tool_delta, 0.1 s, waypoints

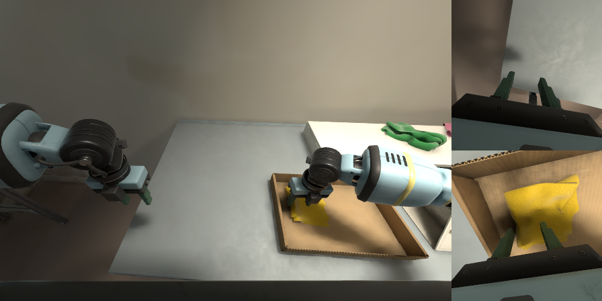R 260 533 264, 0 100 0, 100 0 -1, 54. L -242 407 209, 0 100 0, 100 0 0, 50. Base. Head 0 46. Camera 572, 0 72 70, 100 0 0

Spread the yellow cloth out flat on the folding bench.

R500500510500500500505 L500500500500500500500 B500499500 E498500
